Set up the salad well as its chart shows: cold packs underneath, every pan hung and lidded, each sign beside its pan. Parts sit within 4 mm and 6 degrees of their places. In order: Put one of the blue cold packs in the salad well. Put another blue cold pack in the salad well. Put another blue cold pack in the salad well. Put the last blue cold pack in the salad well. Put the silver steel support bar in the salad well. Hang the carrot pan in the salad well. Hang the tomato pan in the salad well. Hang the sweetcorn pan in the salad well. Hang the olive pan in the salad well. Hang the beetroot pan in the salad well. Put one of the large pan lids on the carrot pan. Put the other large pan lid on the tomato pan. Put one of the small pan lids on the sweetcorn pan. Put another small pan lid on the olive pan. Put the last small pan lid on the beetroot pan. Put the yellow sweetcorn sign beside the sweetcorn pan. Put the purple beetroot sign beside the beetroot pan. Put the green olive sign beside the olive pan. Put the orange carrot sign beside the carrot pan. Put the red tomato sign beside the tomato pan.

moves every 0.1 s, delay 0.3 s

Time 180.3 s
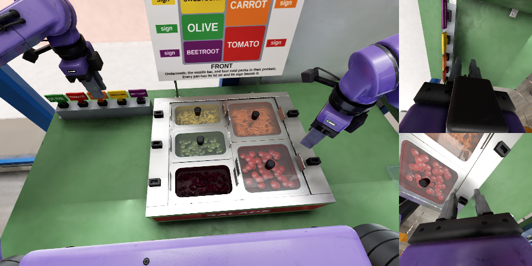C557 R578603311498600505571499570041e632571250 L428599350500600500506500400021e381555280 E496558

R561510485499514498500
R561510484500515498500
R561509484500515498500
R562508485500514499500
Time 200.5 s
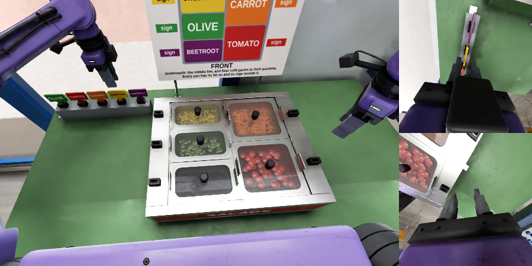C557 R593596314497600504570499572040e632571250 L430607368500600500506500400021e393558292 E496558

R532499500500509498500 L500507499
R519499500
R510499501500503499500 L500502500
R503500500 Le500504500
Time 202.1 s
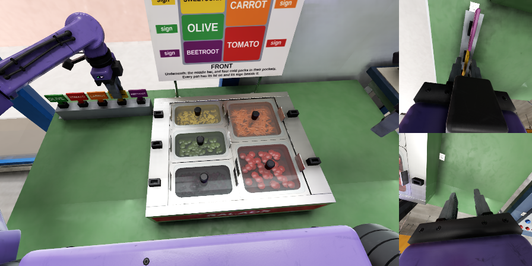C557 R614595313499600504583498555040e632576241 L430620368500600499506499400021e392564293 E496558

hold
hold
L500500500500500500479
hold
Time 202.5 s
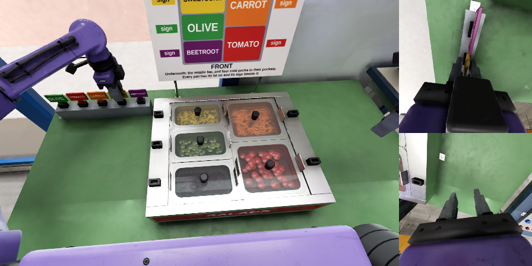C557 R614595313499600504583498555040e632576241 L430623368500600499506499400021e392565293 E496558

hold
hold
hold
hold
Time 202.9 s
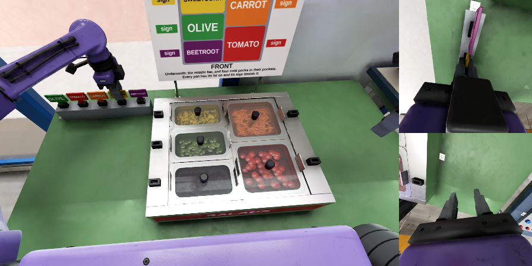C557 R614595313499600504583498555040e632576241 L430623368500600499506499400009e392565293 E496558

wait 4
L500499500
L500496500
L500494500
L500493500
L500493500e500501500
L500493500
L500493500
L500493500
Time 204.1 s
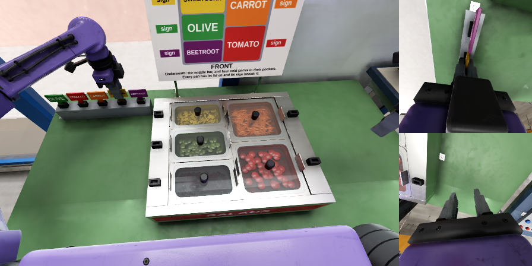C557 R614595313499600504583498555040e632576241 L430621368500600499506499400009e392564293 E496558

L500492500
L500492500
L500494500
hold
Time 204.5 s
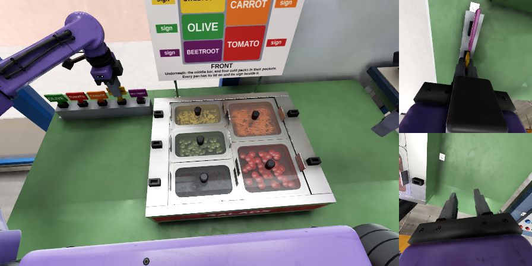C557 R615595313499600504583498555040e632576241 L430618368500600499506499400009e392564293 E496558

L500499500
hold
hold
L500492499
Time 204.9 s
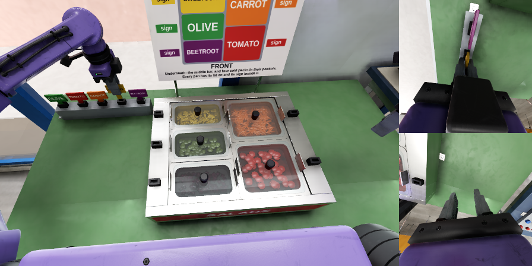C557 R614595313499600504583498555040e632576241 L430616368500600499506499400009e392563293 E496558

L500484498
L501473495
L504468491
L510467482e494485492
L516471473
L522477466
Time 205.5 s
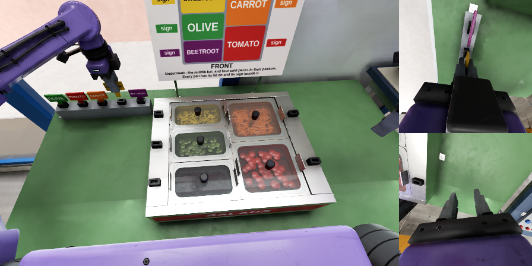C557 R614595313499600504583498555040e632576241 L430612367500600499506499400009e392560292 E496558

L525481464
L528484464
L531485465e498490493
L536488469
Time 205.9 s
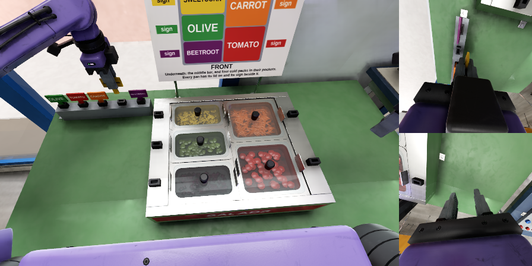C557 R615596313499600504583498555040e632576241 L435602359500600500506500400009e389556289 E496558

L540491475
L544495482
L546498487
L543500492e521494516
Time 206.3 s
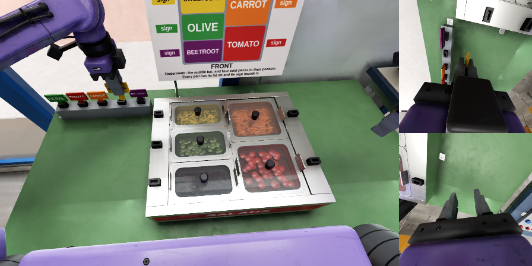C557 R615595313499600504583498555040e632576241 L447595346500600500506500400009e389550286 E496558

L538501495
L529502498
L520502499
L511501499
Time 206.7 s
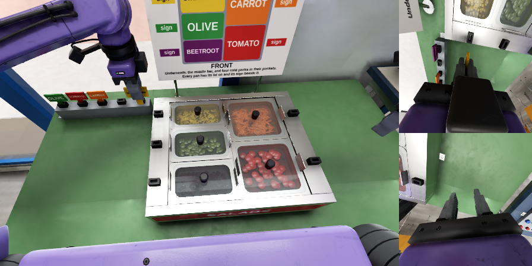C557 R614595313499600504583498555040e632576241 L460594342500600499506499400009e394547290 E496558

L505500499
hold
hold
hold
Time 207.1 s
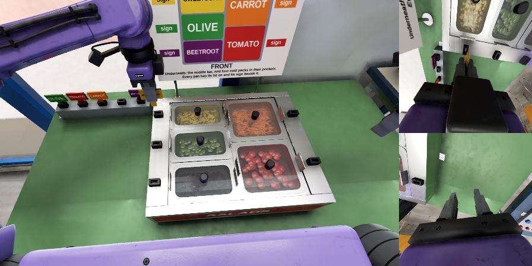C557 R614595313499600504583498555040e632576241 L469595341500600499506499400009e399546293 E496558

L499502501
L499505501
L499507501
L499507501
L499506501
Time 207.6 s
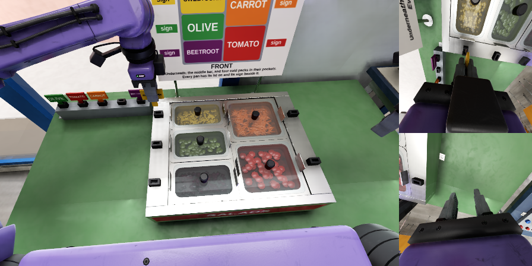C557 R614595313499600504583498555040e632576241 L469596341500600499506499400009e399546293 E496558

L499506501
L499507501
L499507500
L500507500
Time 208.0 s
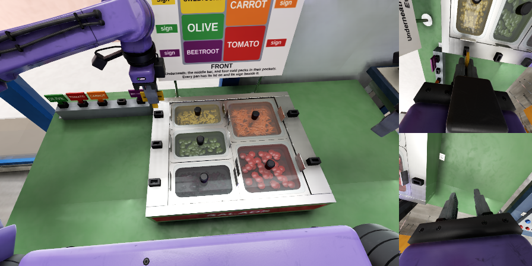C557 R614595313499600504583498555040e632576241 L469598341500600499506499400009e399547294 E496558

L500507500
L500507500
L500507500
L499507500e498507501
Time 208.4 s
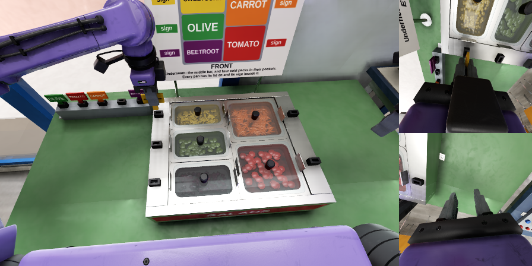C557 R614595313499600504583498555040e632576241 L469601342500600499506499400009e399548294 E496558

L499507500
L499508500
L500507500
L500500500
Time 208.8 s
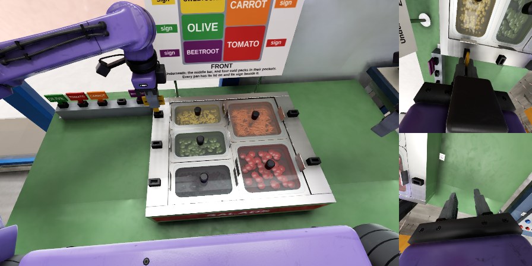C557 R614595313499600504583498555040e632576241 L468603342500600499506499400009e398550294 E496558

hold
hold
hold
hold
